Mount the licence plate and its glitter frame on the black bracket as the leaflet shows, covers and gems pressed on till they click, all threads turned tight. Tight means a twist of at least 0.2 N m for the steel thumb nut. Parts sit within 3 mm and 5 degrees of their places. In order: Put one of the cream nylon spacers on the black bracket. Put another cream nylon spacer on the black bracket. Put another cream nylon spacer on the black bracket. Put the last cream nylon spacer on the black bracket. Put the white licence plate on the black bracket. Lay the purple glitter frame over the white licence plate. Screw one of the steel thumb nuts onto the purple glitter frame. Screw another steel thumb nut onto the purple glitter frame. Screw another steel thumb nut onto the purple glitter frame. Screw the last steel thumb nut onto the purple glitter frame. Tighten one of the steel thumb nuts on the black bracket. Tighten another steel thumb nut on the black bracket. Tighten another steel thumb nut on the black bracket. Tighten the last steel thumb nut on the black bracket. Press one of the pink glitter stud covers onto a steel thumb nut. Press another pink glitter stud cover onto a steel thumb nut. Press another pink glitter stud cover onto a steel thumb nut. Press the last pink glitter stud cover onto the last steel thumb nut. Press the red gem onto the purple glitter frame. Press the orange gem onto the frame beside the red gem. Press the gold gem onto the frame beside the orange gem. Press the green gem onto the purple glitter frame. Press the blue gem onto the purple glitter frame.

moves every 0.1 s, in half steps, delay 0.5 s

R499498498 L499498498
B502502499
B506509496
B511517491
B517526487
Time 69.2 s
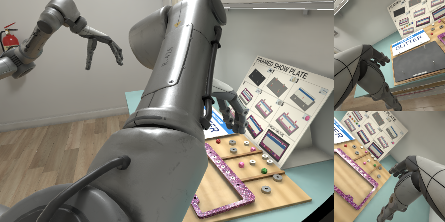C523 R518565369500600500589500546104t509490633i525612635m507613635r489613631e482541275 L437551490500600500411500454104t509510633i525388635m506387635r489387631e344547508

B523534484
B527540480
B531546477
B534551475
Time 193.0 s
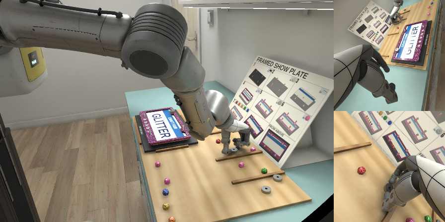C523 R549622440501600501584499554011t517532622i518572623m507547580r489544571e493517366 L451573557500600500416500554018t516473622i517425624m507453580r489457572e350496595

Rt500506498m500500497r500500497
Rt500506498m500500497r500500497
Rt500506499m500500497r500500497
Rt500506499m500500497r500501497
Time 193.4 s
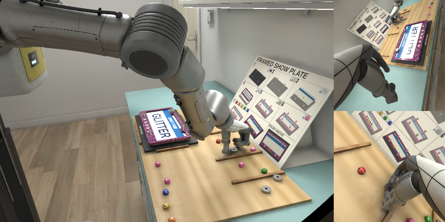C523 R549623440501600501584499554009t517533622i518571623m507547579r489544570e493517366 L451573557500600500416500554018t516473622i517425624m507453580r489457572e350496595

hold
R499494498t500506498m500500497r500501497
R499484498
R494460502t500506498m500501497r500501498e507458508
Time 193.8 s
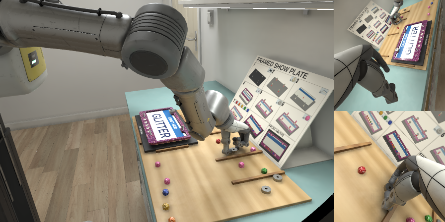C523 R549623440501600501584499554008t517534622i518570623m507547575r489544566e493517366 L451573557500600500416500554018t516473622i517425624m507453580r489457572e350496595

R484442509e508446506
R460444530e506452510
R436458551e508466525
R424474562
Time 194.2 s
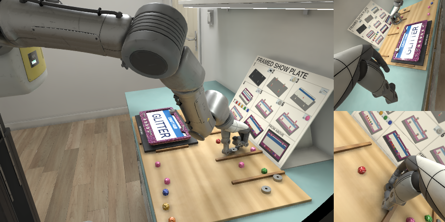C523 R549622440501600501584499554008t517534622i518570623m507547571r489545563e493516366 L451573557500600500416500554018t516473622i517425624m507453580r489457572e350496595

R421488564
R419492566
R418492564e508500552
R418490564t500506498m500501499r500501499e508498557
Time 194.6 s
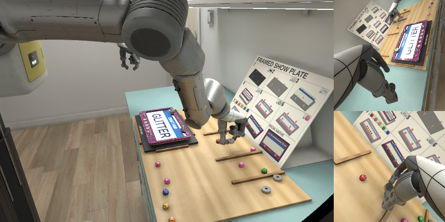C523 R545613443501600501584499554009t517534622i518570623m507548569r489546561e494507366 L451573557499600500416500554018t516473622i517425624m507453580r489457572e350496595

R419490566t500506498e506502561
R419492566t500506498
R419492566t500506499
R418492564t500506499e498510571
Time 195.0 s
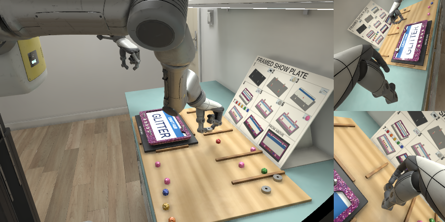C523 R528609457501600501584499554009t517534622i518570623m507548568r489546561e495505373 L451573557500600500416500554018t516473622i517425624m507453580r489457572e350496595

R418490564t500506498e496504575
R419490566t500506498e492508582
R418492564t500506498
R419490563t500506498
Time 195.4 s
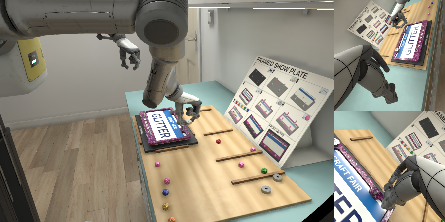C523 R510608472501600501584499554009t517534622i518570623m507549568r489547560e496506385 L451573557500600500416500554018t516473622i517425624m507453580r489457572e350496595

R418492564t500506498e481512581
R418490564t500506498e474512586
R422492560t500506498e472512580
R440504547t499506499
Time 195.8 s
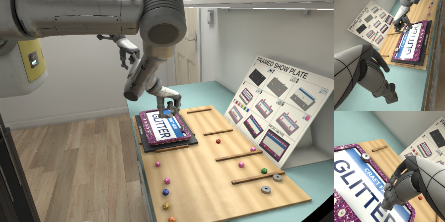C523 R493606486501600501584499554009t517534622i518570623m507549568r489547560e496508401 L451573557499600500416500554018t516473622i517425624m507453580r489457572e350496595

R461516529t499506499
R479512513t499506498
Rt500506498
Rt499506498
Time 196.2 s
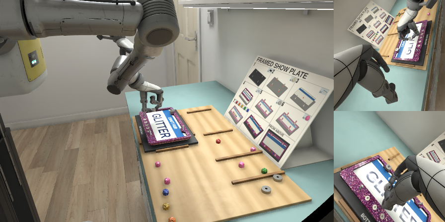C523 R475604501501600501584499554009t517534622i518570623m507549568r489547560e491511418 L451573557500600500416500554018t516473622i517425624m507453580r489457572e350496595

Rt499506498
R499500498t499506498
R499506498t499506498
R499510498t499506498
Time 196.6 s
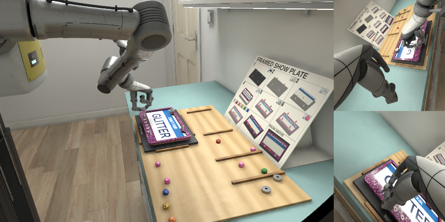C523 R466607508501600500584499554009t517534622i518570623m507549568r489547560e487515427 L451573558500600500416500554018t516473622i517425624m507453580r489457572e350496595

R499512498t499506498
R497512497t499506498
R499510496t499506498
R500506497t499506498
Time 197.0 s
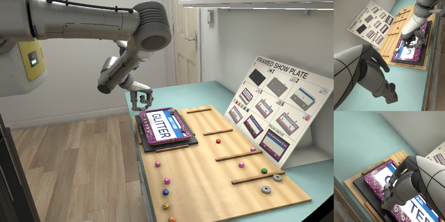C523 R466607508501600501584499554009t517534622i518570623m507549568r489547560e487515427 L451573557500600500416500554018t516473622i517425624m507453580r489457572e350496595

R499506498t499506498
R499506498t499506498
Rt499506498
Rt499506499
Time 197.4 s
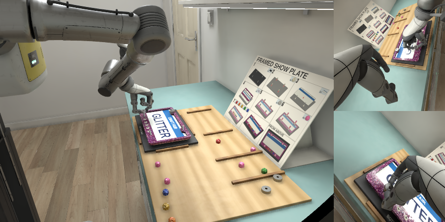C523 R466610508501600501584499554009t517534622i518570623m507549568r489547560e487518427 L451573557500600500416500554018t516473622i517425624m507453580r489457572e350496595

R497498497t499506499
Rt499506498
Rt499506498
R499502498t499506498
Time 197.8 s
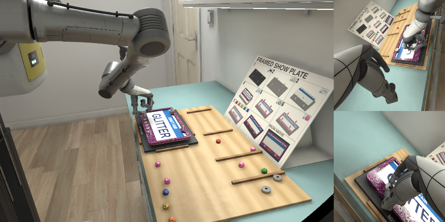C523 R466612508501600501584499554009t517534622i518570623m507549568r489547560e486519427 L451573557500600500416500554018t516473622i517425624m507453580r489457572e350496595

R499508498t499506498e498498504
R497508497t499506498e497502505
R497506497t499504499i501495499
R499504498t500501500i501498500
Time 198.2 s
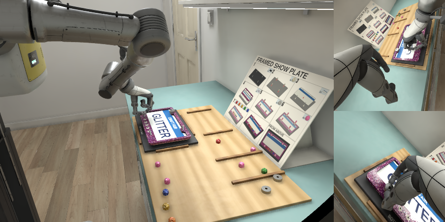C523 R466612508501600501584499554009t517534622i518570623m507549568r489547560e486519427 L451573557500600500416500554018t516473622i517425624m507453580r489457572e350496595

R499504498t500499500i500500499
R499502498498500501500i500500499
R503502497t500499500i500501500
R520502493t500499500i500501500
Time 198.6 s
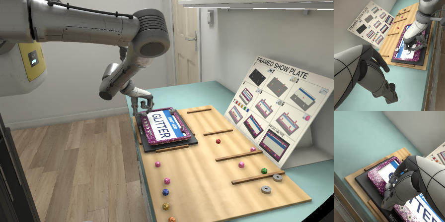C523 R466613508501600501584499554009t517534622i518570623m507549568r489547560e486520428 L451573557500600500416500554018t516473622i517425624m507453580r489457572e350496595

R533500489t499498500i499502500
R524498503t500499500
R501498523t500502499i500499500e490500522
R488498535t501505499i500499500e483500536
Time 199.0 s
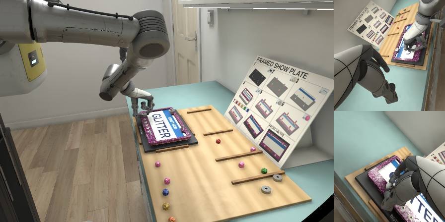C523 R466614509500600500584500554011t517533622i518572623m507549568r489547560e486520428 L451573557500600500416500554018t516473622i517425624m507453580r489457572e350496595

R481498536t502509498
R465498512t502513498
R453498477t502514498
R469498461t501504499m500499502r500499502e507502486
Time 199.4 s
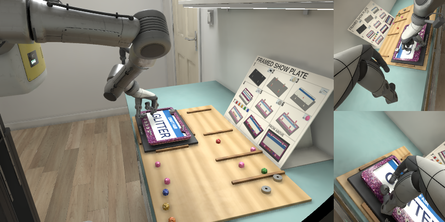C523 R471615508500600500584500554021t515524623i518573623m507549568r489547560e487520426 L451573557500600500416500554018t516473622i517425624m507453580r489457572e350496596

R496498459t500497501m500499506r500498505e511494479
R511498458t499495501i500499500m500499506r500498506e514490474
R520500459t499496501i499493499m500499505
R533502487i500488497
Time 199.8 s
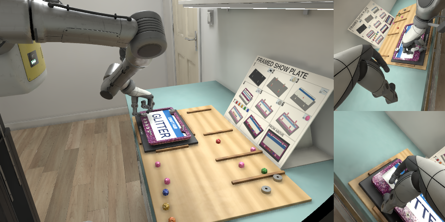C523 R465615512500600500584500554014t517531621i518572623m507549568r489547560e484521431 L450573558500600500416500554018t516473622i517425624m507453580r489457572e350496595

R544500520i501488497m500500501r500500501
R529498536i500496499m500500501r500500501e493494519
R502498538i500501501m500500503r500499503
R486496536i499503501
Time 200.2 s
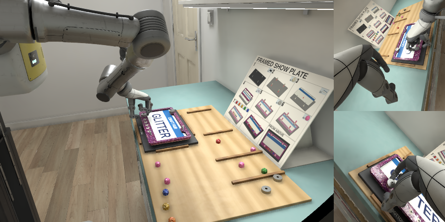C523 R464614505500600500584500554019t516530622i517583625m507547573r489544565e486520427 L451573558500600500416500554018t516473622i517425624m507453580r489457572e350496596

R481498533
R467498508t502511499m500500501r500500501
R452498476t502511498i500501500e495504507
R467500460t501504499m500500501
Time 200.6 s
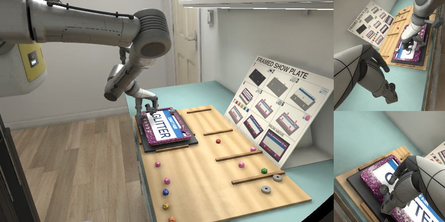C523 R471615508500600499584500554019t515524622i518570623m507547575r489544567e487520426 L451573557500600500416500554018t516473622i517425624m507453580r489457572e350496595

R496498459t500499500m500500501r500500501
R511500458m500500501
R518502460i499493499
R533502487i500488498e508492485
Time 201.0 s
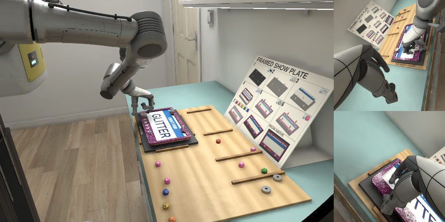C523 R465614512500600500584500554016t516528622i518573623m507547578r489543569e484521431 L451573558500600500416500554018t516473622i517425624m507453580r489457572e350496595

R544498520i501489497e500490506
R529496536i500496499e493494519
R500498537i500501500m500500501r500500501e487502527
R486498536e484508530
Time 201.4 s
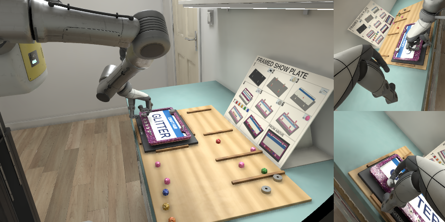C523 R464614505500600500584500554020t516529622i517583625m507547579r489543570e486521427 L451573558500600500416500554018t516473622i517425624m507453580r489457572e350496596

R482498534t501508499e484508530
R467498508t502511499i500501500e490508516
R452498476t502511499e497508503
R467498460t501505499e505504488
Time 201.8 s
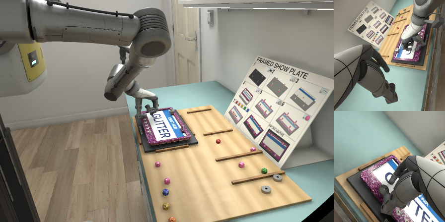C523 R471615508500600499584500554019t515523622i518571623m507547579r489543571e487519426 L451573557500600500416500554018t516473622i517425624m507453580r489457572e350496595

R496498459t500499500e511498477
R511500458e515496471
R520502459e515494471
R533502487i500488498e508494485
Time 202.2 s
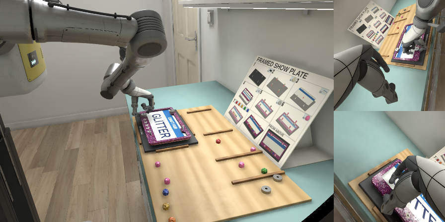C523 R465614512500600500584500554016t516528622i518573623m507547580r489543571e484520431 L451573558500600500416500554018t516473622i517425624m507453580r489457572e350496595

R544498520t500499500i500489498e500494503
R529498536i500496499e493496517
R500498537i500501500e487502527
R486496536e485506529
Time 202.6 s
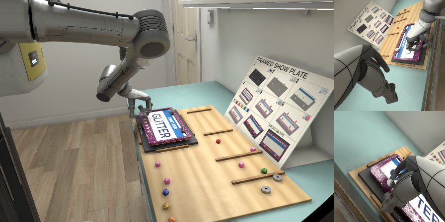C523 R464614505500600500584500554019t516529622i517583625m507547580r489543571e486520428 L451573558500600500416500554018t516473622i517425624m507453580r489457572e350496596

R481498533t501508500e484508530
R467498508t502512499e489508518
R454498474t502511499e497506503
R469498458t501504499i500501500
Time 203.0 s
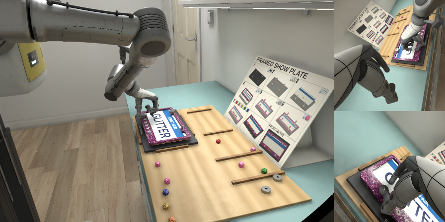C523 R471615508500600499584500554020t515523622i518571623m507547580r489543571e487519427 L451573557500600500416500554018t516473622i517425624m507453580r489457572e350496595

R496498459t500499500
R511500458t499497500
R518502460i499493499
R533502487i500488498e508488488
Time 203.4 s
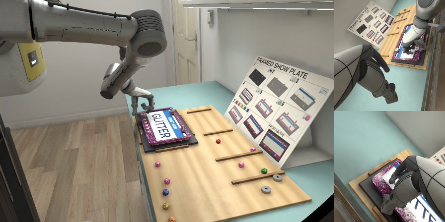C523 R465614512500600500584500554015t516529622i518573623m507547580r489543571e484520432 L451573558500600500416500554018t516473622i517425624m507453580r489457572e350496595

R544498520i501489498
R529496536i500497499
R500498537i500501500
R486498536
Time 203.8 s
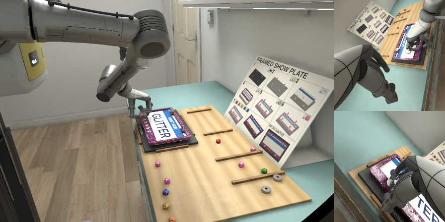C523 R464614505500600500584500554020t516529622i517583625m507547580r489543571e486520427 L451573558500600500416500554018t516473622i517425624m507453580r489457572e350496596

R481498533t502508499
R467498508t502512499i500501500e489504521
R454498474t502511499e497502505
R467498460t501504500
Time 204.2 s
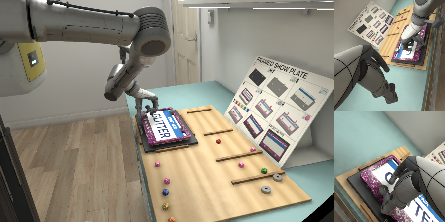C523 R471615508500600499584500554020t515523622i518571623m507547580r489543571e487519427 L451573557500600500416500554018t516473622i517425624m507453580r489457572e350496595

R496498459t500499500
R513500457t499497500
R520502459i499493499
R533502487i500488498e506494489
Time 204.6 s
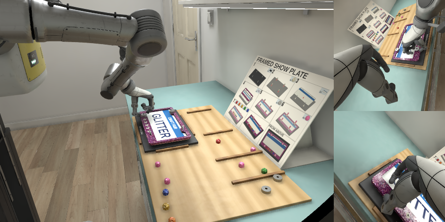C523 R465615512500600500584500554015t516529622i518573623m507547580r489543571e484520432 L451573558500600500416500554018t516473622i517425624m507453580r489457572e350496595

R544500520i500489498e500490506
R529498536i500497499e492496521
R500496537i500501500e487502527
R486496536e485504529
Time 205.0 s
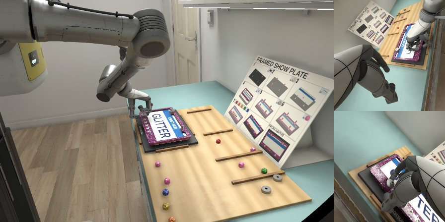C523 R464614505501600500584499554019t516529622i517582625m507547580r489543571e486520428 L451573558500600500416500554018t516473622i517425624m507453580r489457572e350496596

R484498533t502508499i500502500
R486498502t502512499
R487498467t502512499
R491498465t502509499
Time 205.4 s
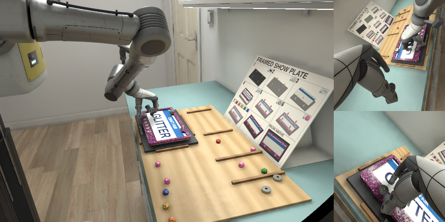C523 R471615508500600499584500554019t515523622i518571623m507547580r489543571e487518427 L451573557500600500416500554018t516473622i517425624m507453580r489457572e350496595

hold
hold
Rt500501499
R503498497t500499500
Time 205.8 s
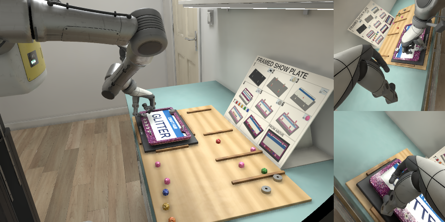C523 R467614512500600500584500554017t516527622i518573623m507547580r489543571e484519431 L450573558500600500416500554018t516473622i517425624m507453580r489457572e350496595

R520498490
R535500488t500498500e510488484
R524500503
R501498523
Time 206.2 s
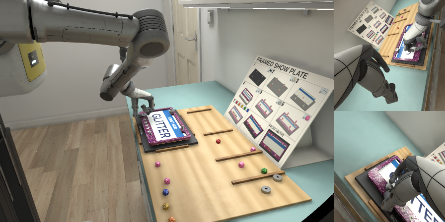C523 R466614509500600500584500554012t517532622i518573623m507547580r489543571e486520429 L451573557500600500416500554018t516473622i517425624m507453580r489457572e350496596

R486498536
R479498537t502508499
R464498510t502513499e489504521
R453498477t502513499e497504505
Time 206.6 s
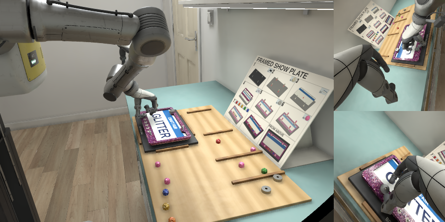C523 R471615507500600500584500554017t516527622i518573623m507547580r489543571e487519427 L450573557500600500416500554018t516473622i517425624m507453580r489457572e350496596

R470498460t501505499e505502490
R497498457t500498500
R511500458t499496501i499498500
R517502461i499492499
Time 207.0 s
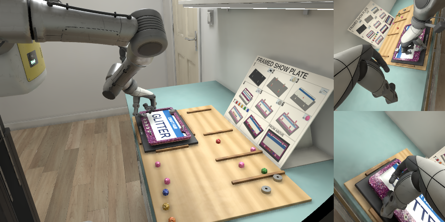C523 R467615513500600500584500554020t515524622i518573623m507547580r489543571e484520431 L450573557500600500416500554018t516473622i517425624m507453580r489457572e350496595

R530500489i500488498
R543498521t500499500i501490498e500488506
R529498536i500497499
R503498537i500501500
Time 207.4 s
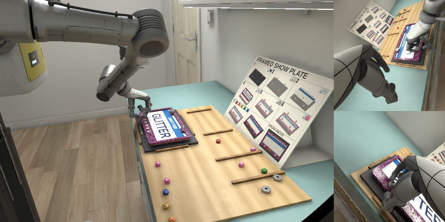C523 R464614507501600500584499554017t516531622i518582625m507547580r489543571e485520429 L451573558500600500416500554018t516473622i517425624m507453580r489457572e350496596

R486498536i499503501
R479498534t501508499
R465500509t502512499i500501500e489506521
R453500477t502512498e497502505
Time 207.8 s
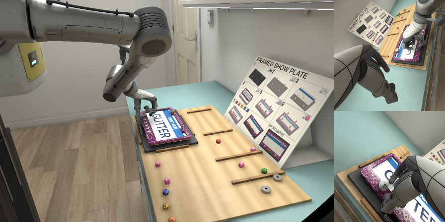C523 R471615507500600500584500554014t516528622i518571623m507547580r489543571e487518426 L451573557500600500416500554018t516473622i517425624m507453580r489457572e350496595

R469498461t501505499
R491498457t500499500
R504500456i501491498
R511500464t500497501i502489497
